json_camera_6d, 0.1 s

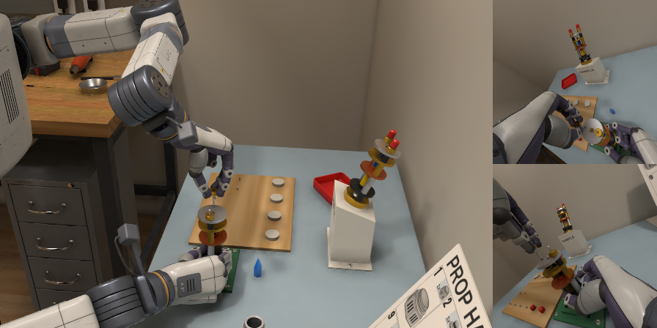R -60 160 949, 15 -15 98, 99 -4 -16, 7, tips 22 31 124, 17 63 125, 6 43 72, -10 40 64, -21 39 58. L -58 43 910, 1 86 51, -81 30 -50, 5, tips 15 -36 124, 24 -56 126, 6 -56 125, -10 -43 56, -22 -42 51. Base. Camera 1475, 1 -87 -50
{"right": {"position": [-0.060, 0.160, 0.949], "rotation": [-0.064, -0.988, -0.141, 0.986, -0.041, -0.159], "gripper": 0.007, "thumb": [0.022, 0.031, 0.124], "index": [0.017, 0.063, 0.125], "middle": [0.006, 0.043, 0.072], "ring": [-0.010, 0.040, 0.064], "little": [-0.021, 0.039, 0.058]}, "left": {"position": [-0.058, 0.043, 0.910], "rotation": [0.582, 0.407, -0.704, -0.813, 0.303, -0.496], "gripper": 0.005, "thumb": [0.015, -0.036, 0.124], "index": [0.024, -0.056, 0.126], "middle": [0.006, -0.056, 0.125], "ring": [-0.010, -0.043, 0.056], "little": [-0.022, -0.042, 0.051]}, "base": [0.000, 0.000, 0.000]}

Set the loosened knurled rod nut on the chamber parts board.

{"right": {"position": [-0.060, 0.171, 0.956], "rotation": [-0.047, -0.991, -0.126, 0.989, -0.029, -0.146], "gripper": 0.008, "thumb": [0.015, 0.030, 0.124], "index": [0.015, 0.063, 0.125], "middle": [0.006, 0.043, 0.072], "ring": [-0.010, 0.040, 0.064], "little": [-0.021, 0.039, 0.058]}, "left": {"position": [-0.057, 0.029, 0.921], "rotation": [0.516, 0.428, -0.742, -0.857, 0.271, -0.439], "gripper": 0.000, "thumb": [0.017, -0.048, 0.119], "index": [0.022, -0.049, 0.122], "middle": [0.005, -0.052, 0.122], "ring": [-0.010, -0.043, 0.056], "little": [-0.022, -0.042, 0.051]}, "base": [0.000, 0.000, 0.000]}
